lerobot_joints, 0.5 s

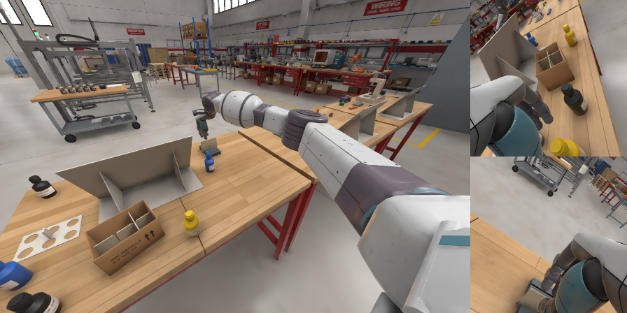R joints 110 39 -80 56 70 -56 21, 1014 -375 983, 0 0 -100, 100 -1 0, 13, tips 21 42 153, 30 74 154, 6 74 155. L joints 84 86 -58 111 114 -64 -48, 579 419 1000, 0 0 -100, -40 92 0, 54, tips 21 -21 153, 30 -96 154, 6 -96 154. Torso joints 439. Base. Head -34 34. Camera 209 -50 1411, 68 -46 -57, -56 -83 0
{"right_j1.pos": 110.4, "right_j2.pos": 38.9, "right_j3.pos": -80.5, "right_j4.pos": 55.8, "right_j5.pos": 70.4, "right_j6.pos": -56.3, "right_j7.pos": 20.5, "right_grip.pos": 11, "right_thumb_x.pos": 21.3, "right_thumb_y.pos": 41.5, "right_thumb_z.pos": 153.0, "right_index_x.pos": 29.7, "right_index_y.pos": 74.5, "right_index_z.pos": 154.4, "right_middle_x.pos": 5.8, "right_middle_y.pos": 74.4, "right_middle_z.pos": 154.8, "left_j1.pos": 84.4, "left_j2.pos": 85.9, "left_j3.pos": -57.8, "left_j4.pos": 111.3, "left_j5.pos": 114.3, "left_j6.pos": -63.7, "left_j7.pos": -48.0, "left_grip.pos": 45, "left_thumb_x.pos": 21.0, "left_thumb_y.pos": -21.2, "left_thumb_z.pos": 152.7, "left_index_x.pos": 30.4, "left_index_y.pos": -95.5, "left_index_z.pos": 154.3, "left_middle_x.pos": 5.8, "left_middle_y.pos": -95.7, "left_middle_z.pos": 154.4, "t1.pos": 438.5, "forward.pos": 0.0, "left.pos": 0.0, "turn_left.pos": 0.0, "pan.pos": -34.3, "tilt.pos": 34.5}

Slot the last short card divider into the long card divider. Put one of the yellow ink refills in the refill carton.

{"right_j1.pos": 109.8, "right_j2.pos": 36.4, "right_j3.pos": -79.9, "right_j4.pos": 50.9, "right_j5.pos": 71.1, "right_j6.pos": -55.1, "right_j7.pos": 17.7, "right_grip.pos": 11, "right_thumb_x.pos": 21.4, "right_thumb_y.pos": 41.9, "right_thumb_z.pos": 153.0, "right_index_x.pos": 29.7, "right_index_y.pos": 74.1, "right_index_z.pos": 154.3, "right_middle_x.pos": 5.8, "right_middle_y.pos": 74.1, "right_middle_z.pos": 154.8, "left_j1.pos": 84.4, "left_j2.pos": 85.8, "left_j3.pos": -57.9, "left_j4.pos": 111.2, "left_j5.pos": 114.3, "left_j6.pos": -63.7, "left_j7.pos": -48.1, "left_grip.pos": 46, "left_thumb_x.pos": 21.3, "left_thumb_y.pos": -21.7, "left_thumb_z.pos": 152.7, "left_index_x.pos": 30.3, "left_index_y.pos": -95.7, "left_index_z.pos": 154.3, "left_middle_x.pos": 5.8, "left_middle_y.pos": -95.8, "left_middle_z.pos": 154.3, "t1.pos": 438.5, "forward.pos": 0.0, "left.pos": 0.0, "turn_left.pos": 0.0, "pan.pos": -34.3, "tilt.pos": 34.5}
